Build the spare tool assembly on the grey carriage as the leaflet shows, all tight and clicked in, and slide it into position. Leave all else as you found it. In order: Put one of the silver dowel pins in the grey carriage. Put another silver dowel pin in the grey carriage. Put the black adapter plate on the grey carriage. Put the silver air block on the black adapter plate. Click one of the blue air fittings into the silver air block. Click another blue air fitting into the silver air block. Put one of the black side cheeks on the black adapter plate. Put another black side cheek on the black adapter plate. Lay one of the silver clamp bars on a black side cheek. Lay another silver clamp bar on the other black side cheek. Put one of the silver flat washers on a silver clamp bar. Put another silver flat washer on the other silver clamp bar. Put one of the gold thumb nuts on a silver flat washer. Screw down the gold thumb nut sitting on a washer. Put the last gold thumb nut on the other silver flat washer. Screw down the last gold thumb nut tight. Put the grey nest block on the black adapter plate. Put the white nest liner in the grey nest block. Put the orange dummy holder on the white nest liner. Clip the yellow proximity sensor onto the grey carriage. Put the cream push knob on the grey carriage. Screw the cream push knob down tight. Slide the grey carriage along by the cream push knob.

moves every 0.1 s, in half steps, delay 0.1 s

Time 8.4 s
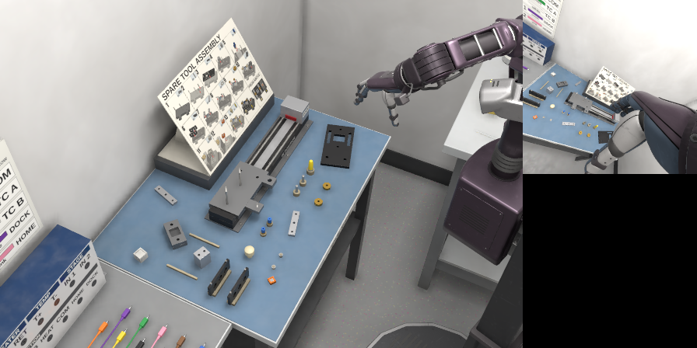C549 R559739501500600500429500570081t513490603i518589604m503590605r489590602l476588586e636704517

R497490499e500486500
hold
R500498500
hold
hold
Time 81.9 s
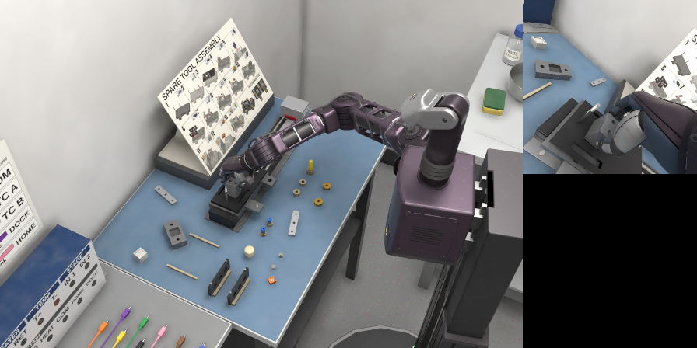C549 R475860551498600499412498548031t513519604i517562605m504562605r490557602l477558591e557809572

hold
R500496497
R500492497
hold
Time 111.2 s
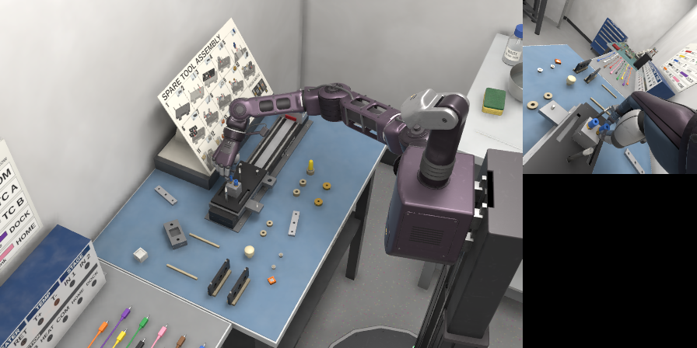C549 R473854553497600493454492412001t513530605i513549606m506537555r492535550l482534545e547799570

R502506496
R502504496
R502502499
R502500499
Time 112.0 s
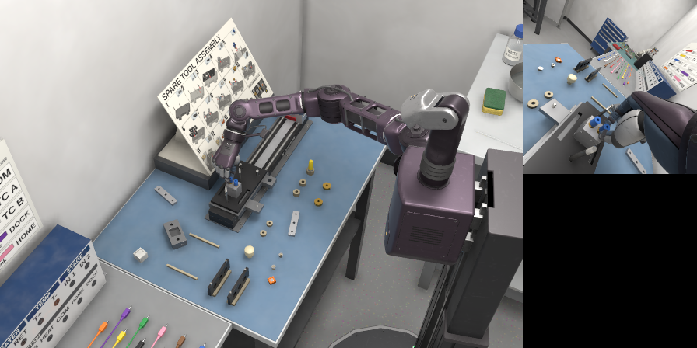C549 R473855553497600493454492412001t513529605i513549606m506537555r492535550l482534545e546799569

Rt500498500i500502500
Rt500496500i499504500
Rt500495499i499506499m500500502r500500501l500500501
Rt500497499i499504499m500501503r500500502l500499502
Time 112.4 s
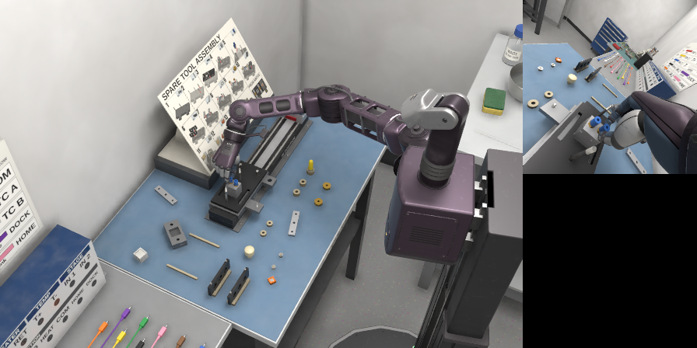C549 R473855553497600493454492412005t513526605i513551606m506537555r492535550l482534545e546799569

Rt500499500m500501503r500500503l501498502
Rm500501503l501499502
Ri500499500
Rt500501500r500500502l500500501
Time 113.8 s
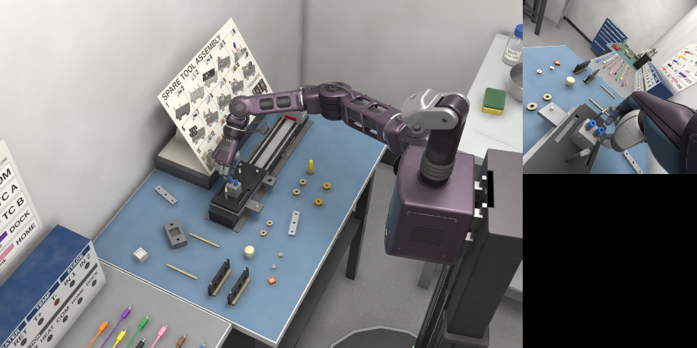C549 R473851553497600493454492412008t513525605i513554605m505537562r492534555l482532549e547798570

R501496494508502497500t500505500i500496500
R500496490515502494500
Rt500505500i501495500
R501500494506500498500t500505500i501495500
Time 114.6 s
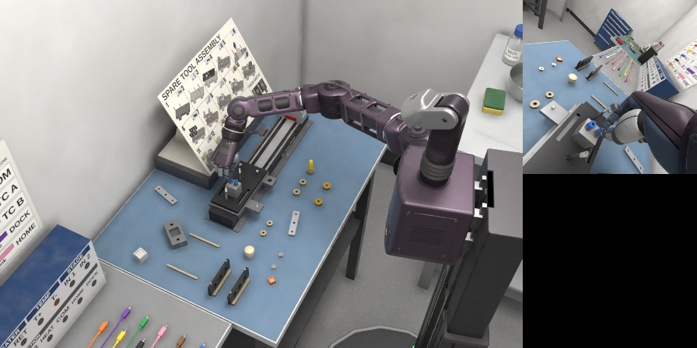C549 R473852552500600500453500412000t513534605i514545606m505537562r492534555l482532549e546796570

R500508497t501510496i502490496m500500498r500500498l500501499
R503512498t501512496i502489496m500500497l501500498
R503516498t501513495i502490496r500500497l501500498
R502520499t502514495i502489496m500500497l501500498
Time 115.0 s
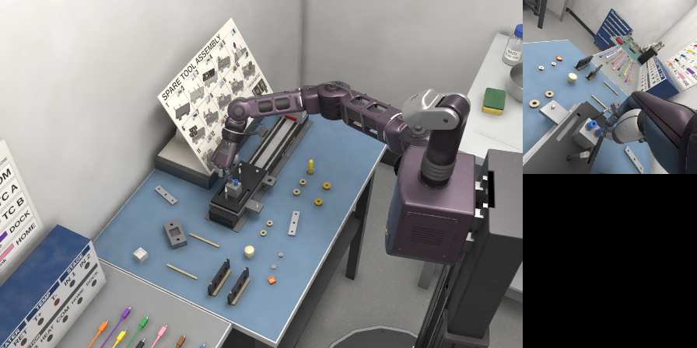C549 R473852552499600500453500412000t511534605i515541605m505537560r492534553l483533548e546797570

R500522497t503515494i502488495r500500498l500500498
R500524497t503516494i501487494m500500497r500500498l500500498
Rt503517494r500500498l500500498
Rm500500498r500500498
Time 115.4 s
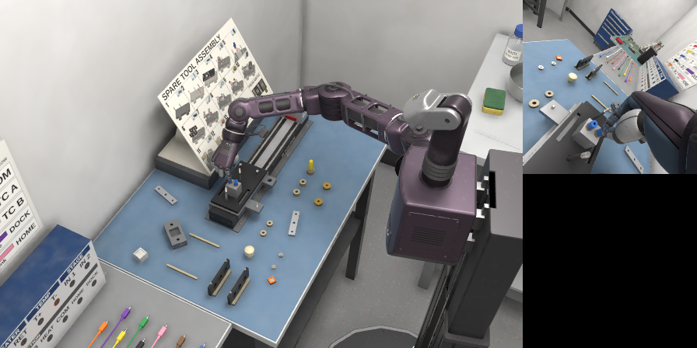C549 R473853552499600500453499412000t510535604i514542605m505537556r492534551l482533545e546797570

R500514500m500500498r500500498l500501498
R500506500m500500498
R499492498m500500498r499501498
R499482498m500501498l500501499
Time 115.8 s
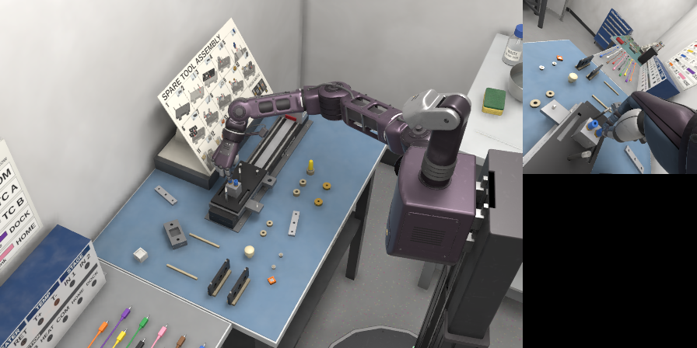C549 R473852552500600500453500412000t510536605i514543605m505537554r492534549l482534544e546797570

R500480497
Rt504512495i502489495r500501500
Rt504512496m500500501
Rt504513495i502487495r500501500l500500501
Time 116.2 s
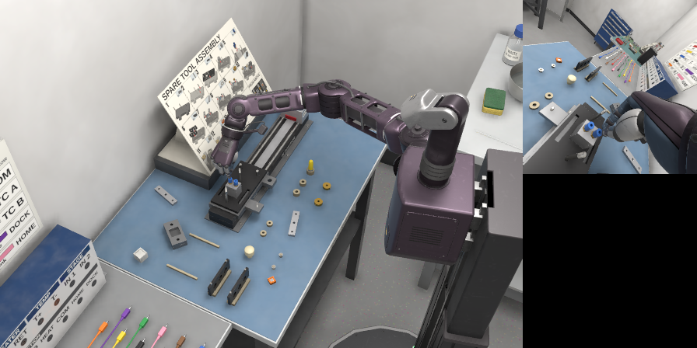C549 R473850552500600500453500412000t511537604i515543605m505538553r492535548l482535543e546796571

Rt503516494i502484493r500501500
R505498486500506500500t503514495i502485494m500500499l500501500e503492508
R511494467500514500500t503506498i501493497m500500499
R517488448500526500500t503502499i501498499m500499502r500500501l501499501
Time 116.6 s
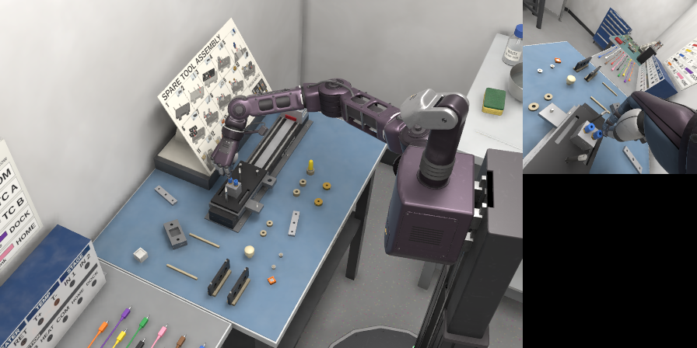C549 R473850550500600500449500414000t510537605i514543605m505538553r492536548l482535543e548795572

R522486435500532500500t503502499m500499504r500499503l501498503
R524488431500534500500t502505498i501495499m500499505r500499503
R522492435500532500500m500500502
R517500445498528501500
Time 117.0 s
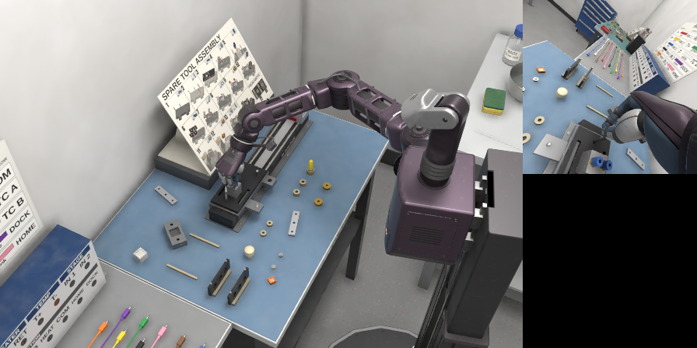C549 R478848537500600501432501427000t511536604i515544606m505537558r492535551l482533546e553792576

R512512459498524501500
R507514475498516501500t501504498
R505510489
R502502496i500496498
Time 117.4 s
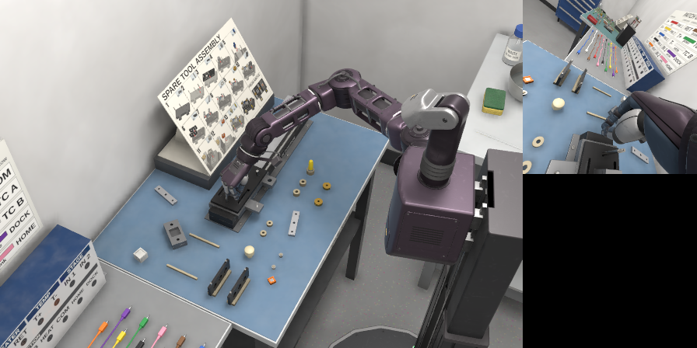C549 R479850532499600500423499436000t511535604i515543606m505537557r492535551l482533546e554792576

hold
hold
B499500500
B491503499
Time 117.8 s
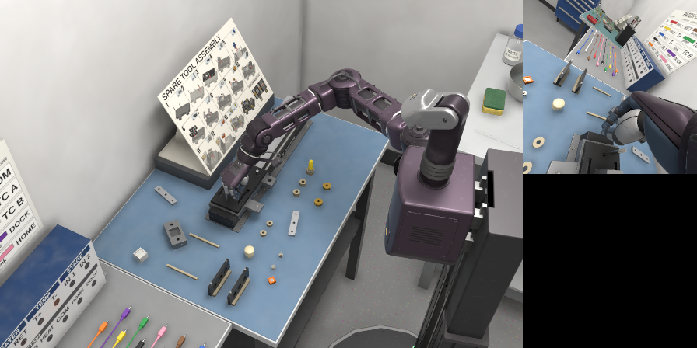C549 R479850532499600500424499436000t511536604i515543605m505537557r492535551l482533546e554792576

Ri501496499 B477508499
B463513498
Rt501504499 B458515498
B463513497
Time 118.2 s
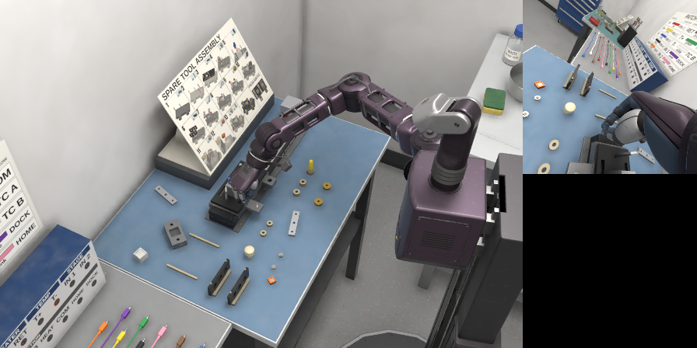C549 R493849524499600500423499436000t511536604i516543606m505537557r492535551l482533546e566792570

B476508498
hold
hold
hold
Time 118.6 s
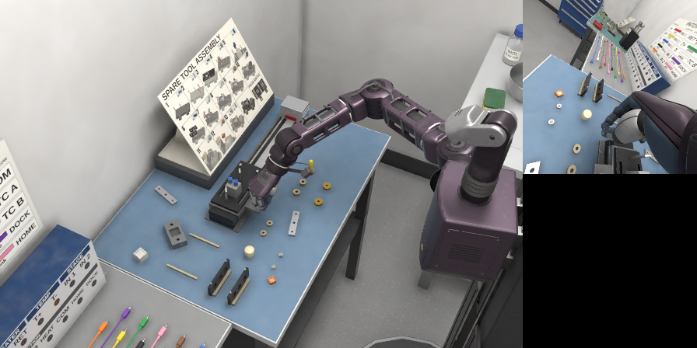C549 R496850523499600500423499436000t511536604i516543606m505537557r492535551l482533546e572792566

Ri500497499
hold
hold
hold
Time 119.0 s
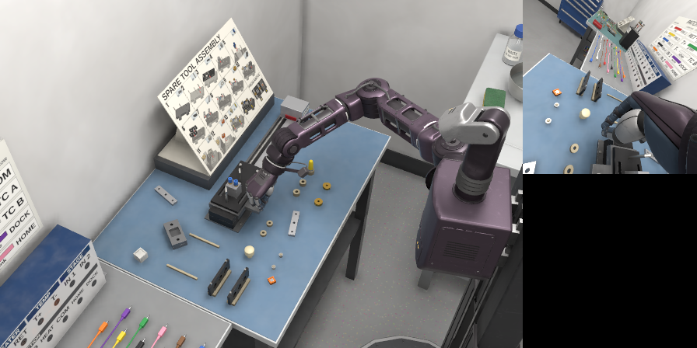C549 R496850522499600500423499436000t511536604i516544606m505537557r492535551l482533546e572792567

hold
hold
hold
R495508474503518500500t501503499
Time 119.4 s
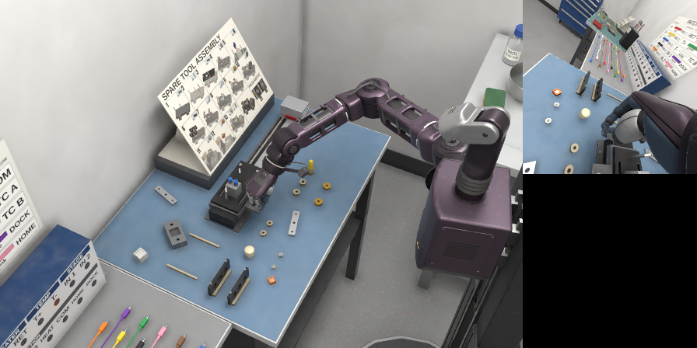C549 R496850523499600500423499436000t511536604i516544606m505537557r492535551l482533546e572792567

R489518451507538502500t501499499i499500500m500500501r500500501l500500501
R479528428508554504500t501491500i499507501m500500503r500500502
R476530421509564506500t501487500i498513500m500500505l500499503
R474532415511568504500i498512500r500500502l500499503
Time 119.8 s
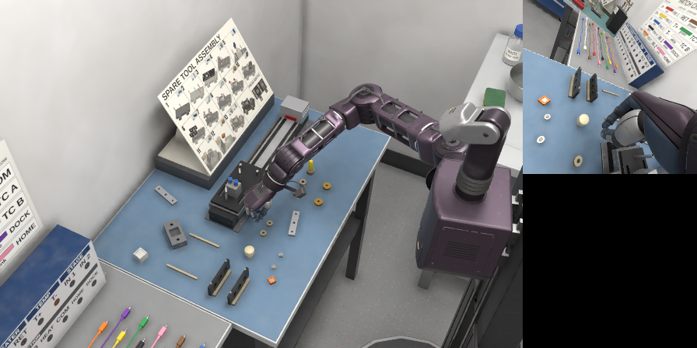C549 R493855511499600505406501465001t512529604i515549606m505537560r492535553l482533548e564797561

R472530416511570504500
R472532416511570502500i499502500r500500502
R474532417510568500500e421528387
R478532419512562499500t500500501e417490382
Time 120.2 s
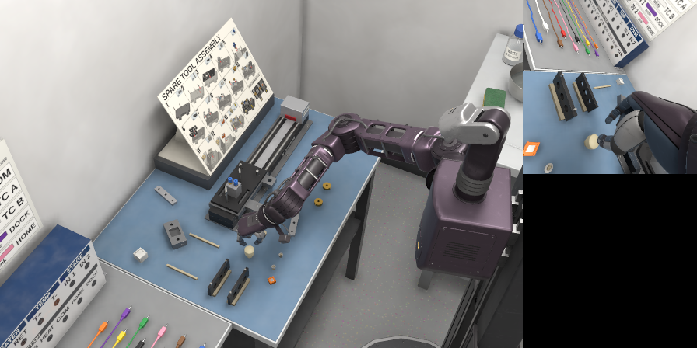C549 R486862493503599512401501517011t512522604i513556606m505537562r492535555l482532550e550807542

R479526428512556499500i499500500r500499501e415448379
R484520445509546498500e431442387
R486512461506538498500t501501500e454452407
R492506476503522500500e476478441
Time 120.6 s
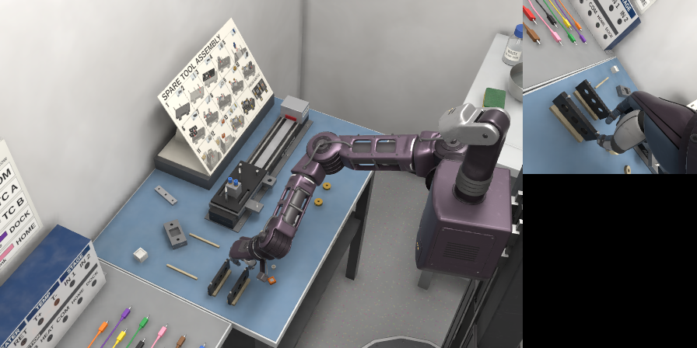C549 R483866484508598516410500543011t512523605i513556606m505537562r492534556l482532550e536797520

Re491488477
hold
hold
hold
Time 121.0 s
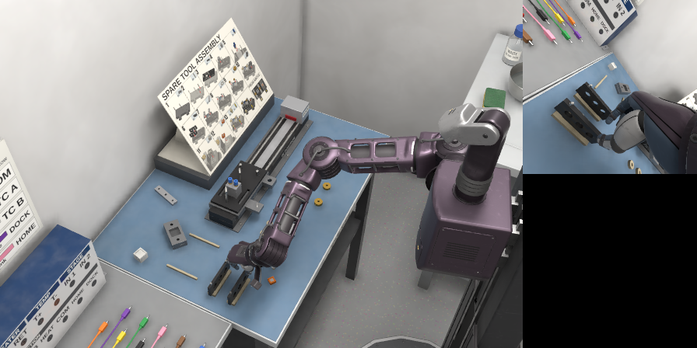C549 R483867483508598516411500546011t513523604i513556606m505537562r492534556l482532550e535796517

hold
R502516499e498506491
R501532502e499506488
R501536502e499510486
R501528502
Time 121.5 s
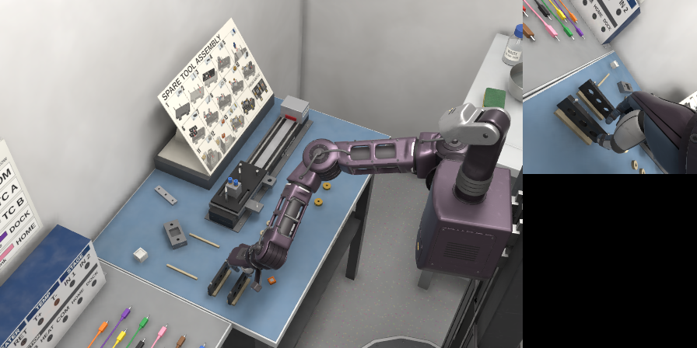C549 R483871483508598516411500546011t513523604i513556606m505537562r492534556l482532550e535797515

R502518499
R503510498
hold
Rt500501500
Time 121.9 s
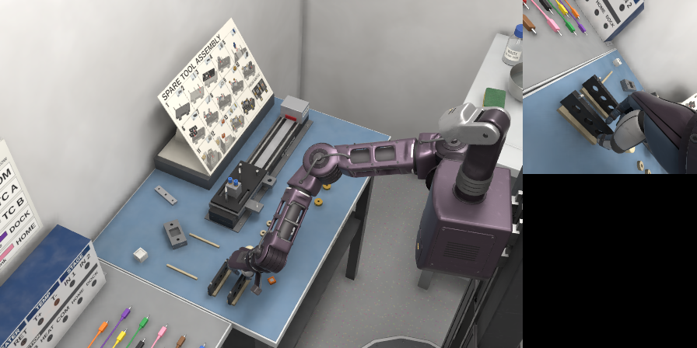C549 R483874483508598516411500546010t513524604i513556606m505537562r492534556l482532550e535798514

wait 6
Rt500505500i501494500
hold
Ri501494500
Rt500504500i500494500
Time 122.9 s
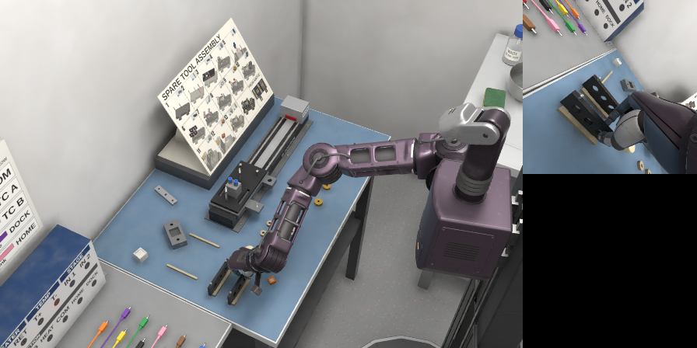C549 R483874483508598516411500546002t513529604i514550606m505537562r492534556l482532550e535798514

Rt500504500i500494500
Rt500504500i501493499
Rt500504499i501493498
Rt501512495i502486494m500500498r500500498l500501499
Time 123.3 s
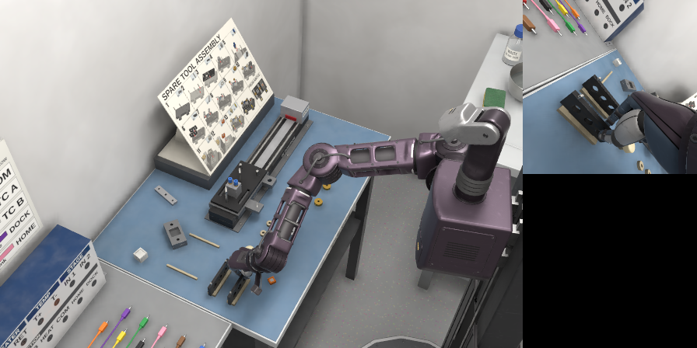C549 R483874483508598516411500546000t513530605i513547606m505537562r492534556l482532550e535798514

Rt502520491i504480490m500500497l501500498
Rt502522490i504479489r500500497
R502496499i504479490m500500497l501500498
R502492499r500500498l501500498
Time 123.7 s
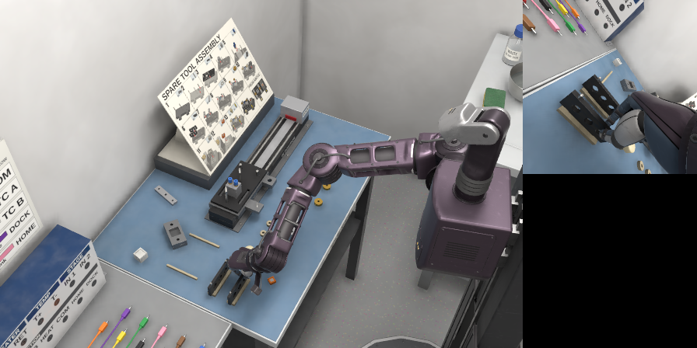C549 R483874483508598516411500546000t513531604i514546606m505537559r492534553l483533547e535798514

R502486499t502520491m500500497r500500498
R503480498r500500498l500500498e494478502
R503474498e492470499
R502470499t502519492m500500498r500500498l500500498e492466499
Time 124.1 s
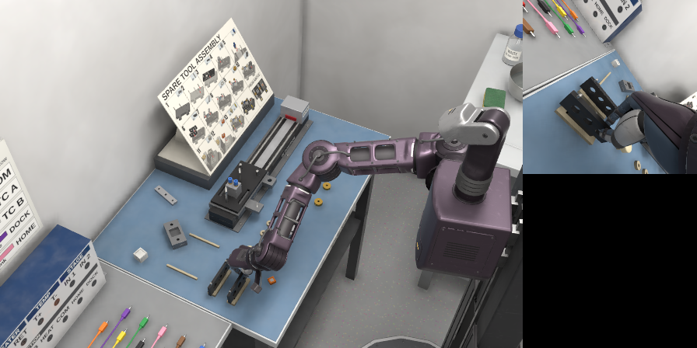C549 R483871483508598516411500546000t513532604i514546606m505537556r492533551l482533546e534795515

R502474499
hold
R502494499500500497500m500500498r500501498l500501499
R500498497
